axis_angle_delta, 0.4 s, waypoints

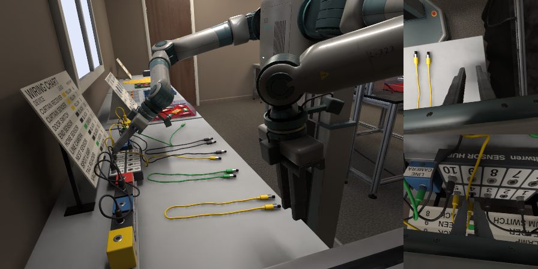R 733 -37 94, 72 -10 -69, 13 99 0, 13. L 361 498 128, -17 0 -99, 0 100 0, 24. Base. Camera 624 841 447, -22 -90 -36, -96 26 -6

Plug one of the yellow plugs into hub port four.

right position: 0.0 0.0 -1.9; gripper: 0.0
left position: 0.0 0.0 0.0
base: 0.0 0.0 0.0
